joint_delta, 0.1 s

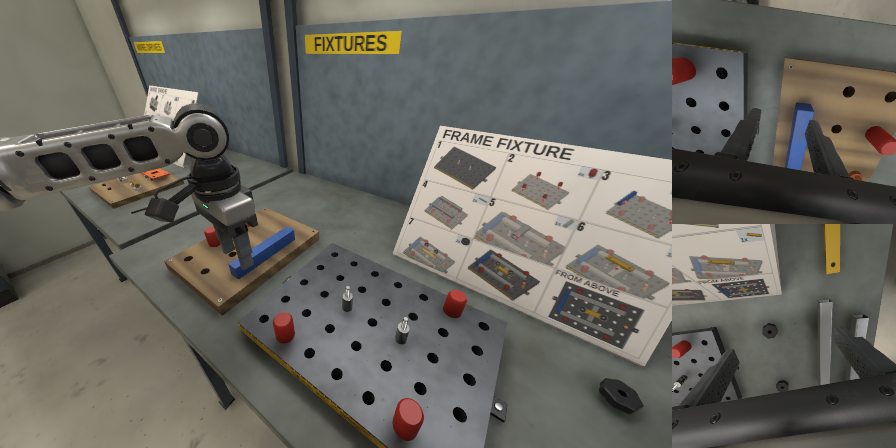R joints 140 57 -127 93 -65 96 -140, 432 -340 216, 0 0 -100, -20 -98 0, 110. L joints 101 69 -93 113 97 -95 21, 391 306 102, 0 -1 -100, 39 92 -1, 52. Torso joints 355. Base. Head 19 34. Camera 124 29 397, 78 27 -56, 32 -95 0

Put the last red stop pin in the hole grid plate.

L488508505406477493376500
